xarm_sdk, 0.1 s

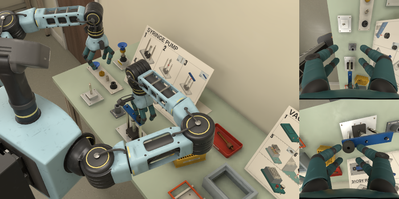R 420 -129 167, 7 -4 -100, 50 87 0, 33, tips 18 -24 131, 19 25 131, -19 24 131, -19 -24 131. L 497 149 251, 0 3 -100, 94 -35 -1, 49, tips 19 33 131, 19 -33 131, -19 -33 131, -19 33 131. Base. Camera -255 -612 1069, 59 40 -70, 56 -83 0
right.set_servo_cartesian([420.0, -128.7, 166.8, 180.0, 4.6, 150.2])
right.set_gripper_position(250)
right.move_thumb(18.5, -24.2, 131.1)
right.move_index(18.6, 24.9, 131.0)
right.move_middle(-18.6, 24.2, 130.7)
right.move_ring(-18.6, -24.2, 131.2)
left.set_servo_cartesian([496.8, 148.9, 250.6, -179.6, -1.6, 69.5])
left.set_gripper_position(373)
left.move_thumb(18.7, 32.6, 130.8)
left.move_index(18.6, -32.6, 130.7)
left.move_middle(-18.6, -32.9, 131.0)
left.move_ring(-18.6, 32.5, 131.0)
base.move(0.0, 0.0, 0.0)

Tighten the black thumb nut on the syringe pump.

right.set_servo_cartesian([419.7, -129.9, 166.3, 179.8, 5.2, 147.7])
right.set_gripper_position(179)
right.move_thumb(18.5, -19.2, 131.1)
right.move_index(18.6, 20.7, 131.0)
right.move_middle(-18.6, 20.8, 130.7)
right.move_ring(-18.6, -20.0, 131.2)
left.set_servo_cartesian([496.8, 149.1, 250.6, -179.6, -1.7, 69.5])
left.set_gripper_position(378)
left.move_thumb(18.7, 33.4, 130.8)
left.move_index(18.6, -32.9, 130.8)
left.move_middle(-18.6, -33.7, 131.0)
left.move_ring(-18.6, 33.6, 131.1)
base.move(-0.1, 0.0, 0.0)
